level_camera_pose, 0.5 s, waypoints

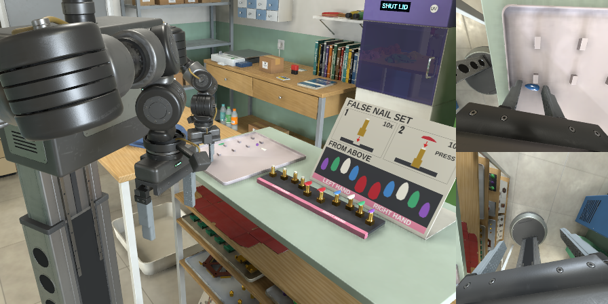R -106 392 612, 0 100 0, -49 0 -87, 110. L -91 623 1353, 0 100 0, 92 0 39, 40. Base. Camera 1489, 0 40 92, 100 1 0
R474598403500600500451500413110 L477656588500600500592500539040 B500500500

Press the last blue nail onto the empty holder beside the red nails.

L477655588500600500592500540022 B500500501
